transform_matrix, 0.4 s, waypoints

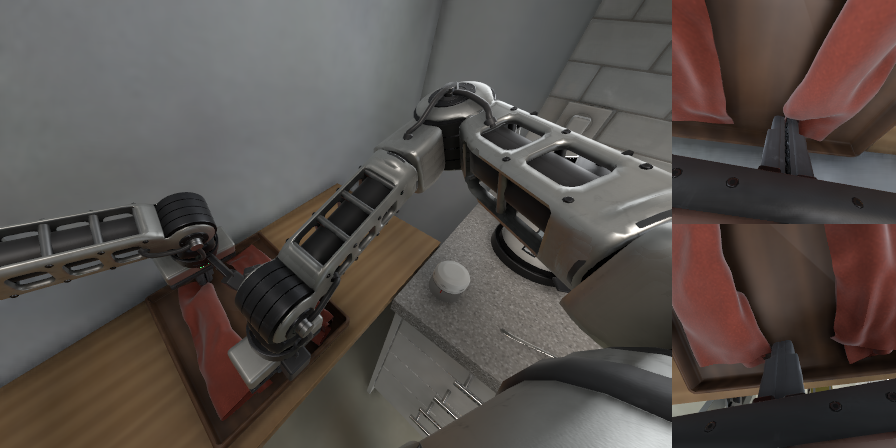R 263 5 19, 7 13 -99, 40 -91 -9, 0. L 471 110 22, 29 21 -93, -39 91 9, 2. Base. Head -22 45. Camera 115 -31 449, 66 -27 -71, -37 -93 0
right matrix: 0.916 0.395 0.075 0.263 0.384 -0.914 0.132 0.005 0.121 -0.092 -0.988 0.019; gripper: 0.000
left matrix: -0.873 -0.394 0.287 0.471 -0.342 0.915 0.215 0.110 -0.347 0.089 -0.934 0.022; gripper: 0.002
base: 0.000 0.000 0.000
head: -0.384 0.785

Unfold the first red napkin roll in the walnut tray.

right matrix: 0.915 0.397 0.076 0.264 0.387 -0.915 0.116 0.000 0.116 -0.077 -0.990 0.035; gripper: 0.024
left matrix: -0.875 -0.395 0.282 0.471 -0.343 0.914 0.215 0.110 -0.343 0.092 -0.935 0.019
head: -0.383 0.785
